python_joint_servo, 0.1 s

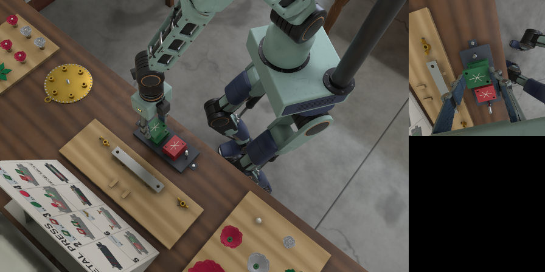R joints -23 33 -17 122 20 28 48, 433 62 841, 1 0 -100, -84 -54 -1, 55. Torso joints 355. Base. Camera 517 616 1909, -18 -40 -90, -96 29 6
arm.servo_j([-0.405, 0.573, -0.293, 2.122, 0.346, 0.484, 0.843])
arm.gripper.move(0.055)
torso.move(0.355)
base.move(0.000, 0.000, 0.000)

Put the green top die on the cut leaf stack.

arm.servo_j([-0.383, 0.601, -0.264, 2.146, 0.367, 0.434, 0.816])
arm.gripper.move(0.049)
